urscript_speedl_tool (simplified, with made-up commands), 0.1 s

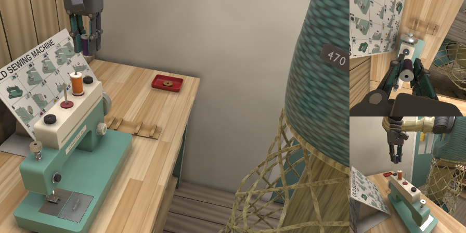R -200 328 759, 0 100 1, 97 0 -22, 26. Base. Camera 694, 5 58 81, 100 -9 0

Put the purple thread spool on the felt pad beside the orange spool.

speedl(in_tool([-0.214, -0.021, -0.013, 0.00, 0.00, 0.00]), a=5)
rq_move(208)
set_base([0.000, 0.000, 0.00])
